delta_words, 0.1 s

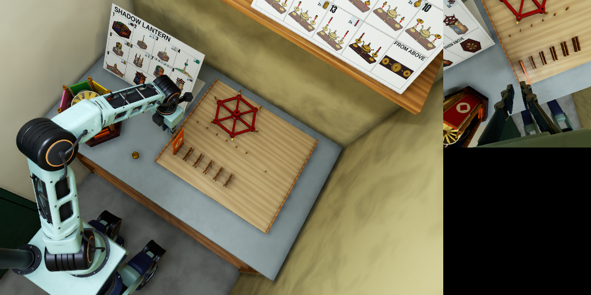R -65 1115 466, -1 100 0, 77 1 -64, 19. Base. Camera 1321, 11 93 34, 99 -12 0

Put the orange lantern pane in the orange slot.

R right 31 down 13 near 3 ccw 7 tipright 1 B500500500
